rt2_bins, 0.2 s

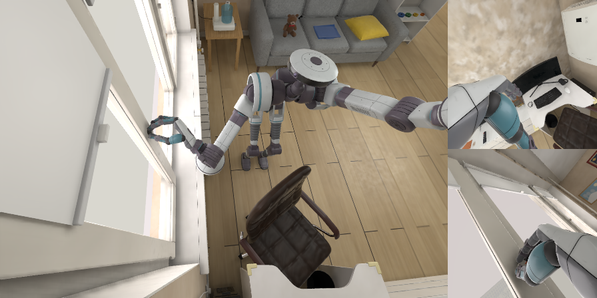R 448 -713 1476, 1 -100 1, -88 0 48, 10, tips 22 41 153, 31 67 154, 6 74 155. L 790 212 1649, 0 0 -100, -100 0 0, 119, tips 21 14 152, 30 -130 154, 6 -130 154. Camera 895 -499 2185, -44 7 -90, 9 100 3

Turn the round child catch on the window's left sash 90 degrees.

0 127 128 129 128 88 128 255 128 128 128 128 128 128 128 128 128 128 127 128 128 128 128 0 128 128 128 128 128 128 128 128 128
